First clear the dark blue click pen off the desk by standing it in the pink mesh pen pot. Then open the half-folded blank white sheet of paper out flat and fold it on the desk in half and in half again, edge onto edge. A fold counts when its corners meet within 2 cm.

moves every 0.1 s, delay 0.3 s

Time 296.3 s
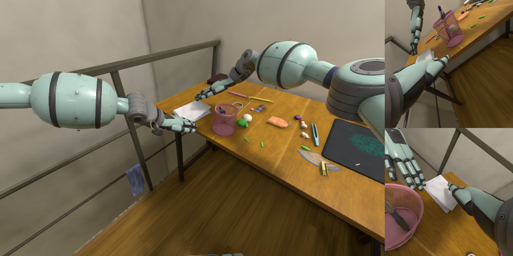C539 R529587397500600492411503545027t555604574i526639602m504653602r483641601e581530314 L488601357502600503429504429030t555396574i526356597m504346602r482357598e400526300

Lm500504504r500498498
hold
R500501497 L499503497498500502500m500503503r500498498
R499507497 L498507495496500503500m500503503
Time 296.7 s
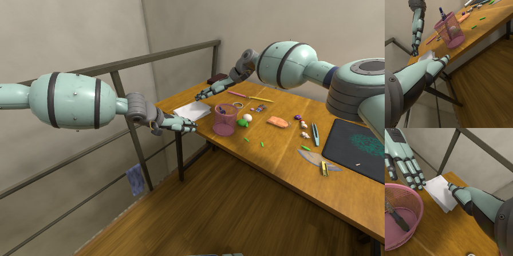C539 R529587397500600492411503545027t555604574i526639602m504653602r483641601e581530314 L488600357503600504429505430029t555396574i526356597m505349604r482358601e400526300

R499509498500499500500 L498509494494499504500m500503503r500499499
R501498497500500499500 L498509495495499504500r500500499
R502486496500502500500
R503484496 Lm500506507r501502502
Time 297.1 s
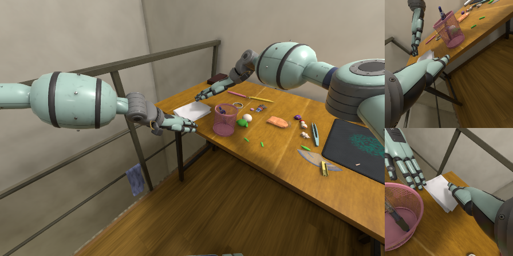C539 R529589397500600492411503545027t555604574i526639602m504653602r483641601e580532315 L488601357502600503429503429030t555396574i526356597m504346601r482355597e401526300

R502490497500501500500 Lr501502503
R501496497 Li501500500m501507508
Lm501507509r501503504
Lm500508509
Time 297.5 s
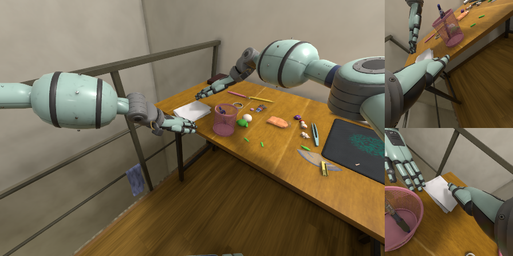C538 R530585397499600492411503546027t555604574i526639602m504653602r483641601e582529314 L488601356502600502430503429031t555396574i526356596m504344599r482354595e401526300

Lm500509510r500504505
Lm500510510
Lm500510511r501504505
Lr501504505
Lm500510511r501504505
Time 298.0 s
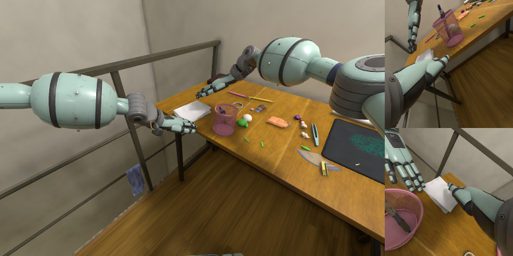C538 R530584397500600492411503546027t555604574i526639602m504653602r483641601e582529314 L488601356502600503430503429031t555396574i527356596m504345600r482354597e401526300

Lr501505504
L499506497r501504503
L499505497m500510511r501504504
L498503496m500511511
L498501496m500510510
L499499497m501509509r500503503
L499497497m501510509r500502502
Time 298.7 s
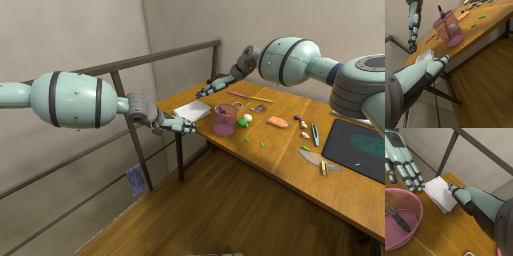C539 R530584396500600492411503546027t555604574i526639602m504653602r483641601e582529314 L488601356502600502430503429030t555396574i527356596m504346601r483356598e401525300

L499496497r500501500
L499494497m500507507r500499499
L499492498m500504505r499497497e508497504
L499488498m500502503
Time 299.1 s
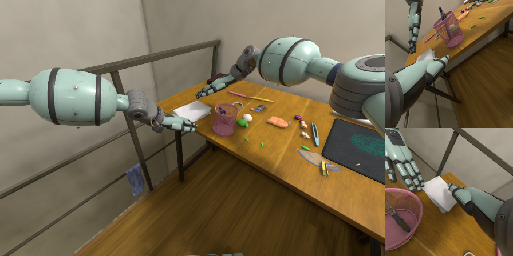C539 R530584396500600492411503546027t555604574i526639602m504653602r483641601e582529314 L488599356500600501430501429028t555396574i527356596m505350605r483358601e401524300

L500485499m500503503
L499483499500497500500m500496496
L497483501500493500500m500492492
L495482503500489500500m500493493
